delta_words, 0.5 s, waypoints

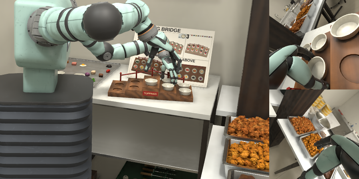R 103 357 1218, 0 100 0, 100 0 8, 81, tips 13 -10 103, 18 89 104, 3 89 105. L 184 587 1803, 0 100 0, -56 0 83, 64, tips 13 -1 104, 18 -78 105, 3 -78 106. Base. Camera 641, 1 33 94, 100 -4 0

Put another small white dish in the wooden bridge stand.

R right 0 tipaway 0 L up 33 open 3t500502500i500499500m500499499 B500500500
